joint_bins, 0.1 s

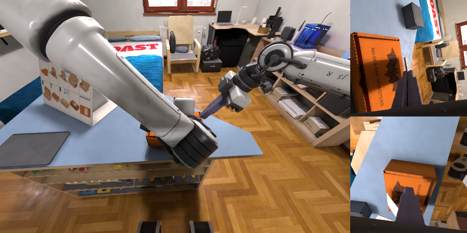R joints 92 50 -86 105 -76 69 -32, 479 -113 137, 11 47 -88, -99 10 -7, 0. L joints 126 -6 -120 119 -119 83 43, 475 -6 158, 84 10 -53, 53 -3 84, 0. Torso joints 260. Base. Head 0 46. Camera 151 0 470, 69 0 -72, 0 -100 0

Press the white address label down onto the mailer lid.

131 115 123 120 129 127 132 1 126 125 126 130 126 130 133 0 128 128 128 128 128 128
